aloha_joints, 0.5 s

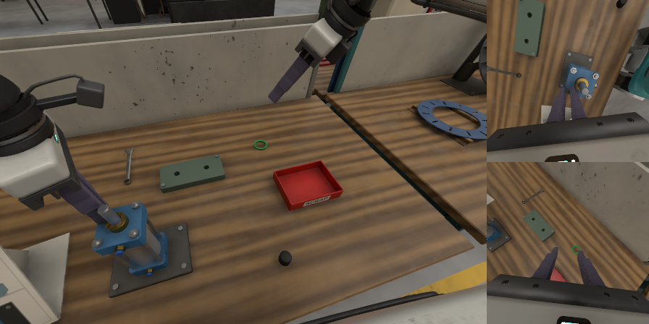R joints 114 51 -99 94 -73 68 -3, 565 -194 261, 35 35 -87, 71 -71 0, 50. L joints 102 50 -85 122 104 -98 11, 361 190 188, 0 0 -100, -89 -46 0, 12. Torso joints 372. Base. Camera 147 -16 499, 66 -14 -74, -20 -98 0
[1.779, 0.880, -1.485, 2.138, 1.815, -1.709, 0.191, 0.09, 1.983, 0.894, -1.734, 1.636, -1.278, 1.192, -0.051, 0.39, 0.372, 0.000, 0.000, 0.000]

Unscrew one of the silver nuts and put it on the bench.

[1.839, 0.882, -1.556, 2.132, 1.837, -1.669, 1.264, 0.00, 1.983, 0.892, -1.734, 1.633, -1.277, 1.194, -0.052, 0.39, 0.371, 0.000, 0.000, 0.000]
